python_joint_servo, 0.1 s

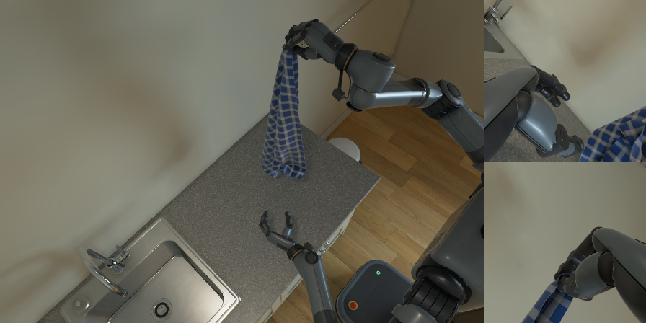R joints 107 34 -52 74 23 -66 60, 690 39 1678, 84 10 -53, 52 6 85, 0, tips 14 39 124, 24 48 124, 6 51 126, -13 48 121. L joints -4 69 -20 124 148 29 1, 570 240 1089, 69 -72 -11, -72 -69 0, 60, tips 17 -9 123, 27 -84 125, 6 -85 124, -16 -85 121. Torso joints 781. Camera 250 567 2276, 42 -30 -86, -71 -70 -11
right.servo_j([1.874, 0.585, -0.901, 1.291, 0.408, -1.146, 1.047])
right.gripper.move(0.000)
right.move_thumb(0.014, 0.039, 0.124)
right.move_index(0.024, 0.048, 0.124)
right.move_middle(0.006, 0.051, 0.126)
right.move_ring(-0.013, 0.048, 0.121)
left.servo_j([-0.065, 1.206, -0.354, 2.170, 2.578, 0.506, 0.016])
left.gripper.move(0.060)
left.move_thumb(0.017, -0.009, 0.123)
left.move_index(0.027, -0.084, 0.125)
left.move_middle(0.006, -0.085, 0.124)
left.move_ring(-0.016, -0.085, 0.121)
torso.move(0.781)

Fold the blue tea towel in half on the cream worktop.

right.servo_j([1.888, 0.558, -0.922, 1.259, 0.364, -1.159, 1.078])
right.move_thumb(0.022, 0.074, 0.107)
right.move_index(0.022, 0.028, 0.114)
right.move_middle(0.006, 0.038, 0.119)
right.move_ring(-0.012, 0.048, 0.121)
left.servo_j([-0.061, 1.164, -0.382, 2.218, 2.589, 0.636, -0.047])
left.move_thumb(0.017, -0.008, 0.123)
left.move_index(0.027, -0.085, 0.125)
left.move_middle(0.006, -0.086, 0.124)
left.move_ring(-0.016, -0.086, 0.121)
